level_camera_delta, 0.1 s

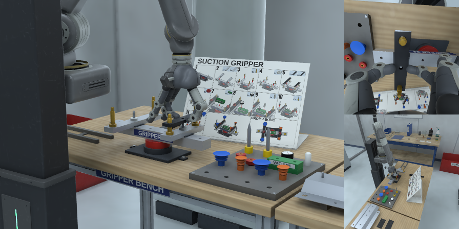R 29 430 1699, 1 100 -1, -79 1 61, 25, tips 0 -26 157, 30 103 173, 0 22 159, -30 95 176. Base. Camera 555, 0 24 97, 100 1 0

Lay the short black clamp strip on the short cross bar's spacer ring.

R500512500500500500485t500518490i500505497m500473484r500500500 B500500500
